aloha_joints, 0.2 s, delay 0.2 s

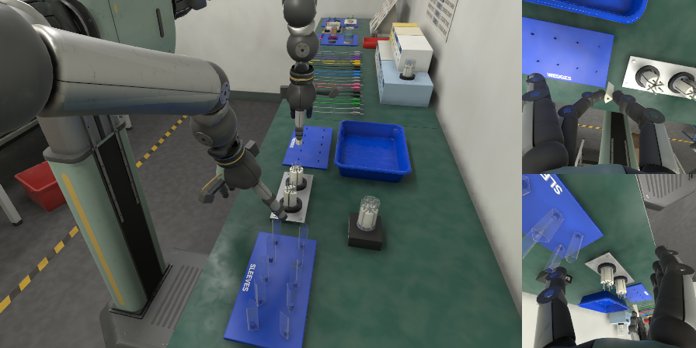R joints 109 52 -125 137 -47 -13 15, 398 -133 103, 17 33 -93, -89 46 0, 126, tips 0 -75 145, 23 74 147, 0 74 147, -23 74 147. L joints 110 30 -117 117 -70 8 -90, 455 148 125, 0 4 -100, 10 -99 -4, 8, tips 0 14 144, 23 -93 137, 0 -12 146, -23 -90 139. Torso joints 728. Base. Camera 560 -671 568, -21 79 -58, 97 24 -3
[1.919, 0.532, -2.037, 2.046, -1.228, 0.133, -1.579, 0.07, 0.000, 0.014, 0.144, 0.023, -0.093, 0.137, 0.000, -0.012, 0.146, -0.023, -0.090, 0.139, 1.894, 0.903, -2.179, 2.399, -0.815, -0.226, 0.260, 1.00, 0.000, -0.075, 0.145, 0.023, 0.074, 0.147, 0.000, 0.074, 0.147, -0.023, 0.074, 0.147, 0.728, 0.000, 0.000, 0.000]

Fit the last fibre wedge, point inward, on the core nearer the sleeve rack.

[1.937, 0.422, -2.036, 2.006, -1.199, 0.162, -1.793, 0.00, 0.000, 0.011, 0.143, 0.023, -0.094, 0.136, 0.000, -0.008, 0.145, -0.023, -0.090, 0.139, 1.894, 0.904, -2.180, 2.399, -0.814, -0.227, 0.259, 1.00, 0.000, -0.075, 0.145, 0.023, 0.074, 0.147, 0.000, 0.074, 0.147, -0.023, 0.074, 0.147, 0.729, 0.000, 0.000, 0.000]
